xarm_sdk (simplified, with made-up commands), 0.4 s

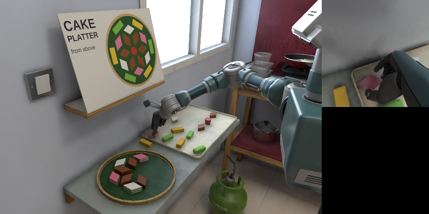R 636 -320 45, 25 13 -96, 45 -89 0, 28, tips 15 17 124, 15 77 125, 6 44 74, -10 40 66, -21 39 60. Base. Camera 238 673 666, 31 -85 -42, -94 -34 1
arm.set_servo_cartesian([635.5, -319.7, 44.5, -179.9, -16.2, 27.0])
arm.set_gripper_position(251)
arm.move_thumb(15.1, 16.8, 124.2)
arm.move_index(15.2, 76.6, 125.5)
arm.move_middle(6.1, 43.7, 74.4)
arm.move_ring(-10.1, 40.3, 66.1)
arm.move_little(-21.2, 38.8, 59.7)
base.move(0.0, 0.0, 0.0)

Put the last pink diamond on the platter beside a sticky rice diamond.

arm.set_servo_cartesian([635.8, -319.6, 25.4, -179.9, -16.1, 27.5])
arm.set_gripper_position(255)
arm.move_thumb(15.3, 16.3, 124.2)
arm.move_index(15.1, 76.7, 125.5)
arm.move_middle(6.0, 43.7, 74.5)
arm.move_ring(-10.1, 40.4, 65.7)
arm.move_little(-21.1, 38.8, 59.7)
base.move(-0.1, 0.2, 0.0)
